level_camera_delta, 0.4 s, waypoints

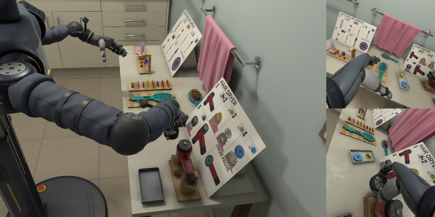R 81 769 800, 0 100 -1, 38 1 92, 53, tips 16 12 125, 24 79 125, 7 80 125, -11 43 56, -22 42 51. L -192 657 1185, 55 58 -61, -74 0 -67, 96, tips 15 12 123, 21 -106 124, 4 -106 125, -13 -107 122, -28 -104 102. Base. Camera 909, 4 63 77, 100 -6 0

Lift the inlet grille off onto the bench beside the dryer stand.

R494575510501534499485t501524496i498488498m500488497r500500500l501500500 L500500500 B500500500
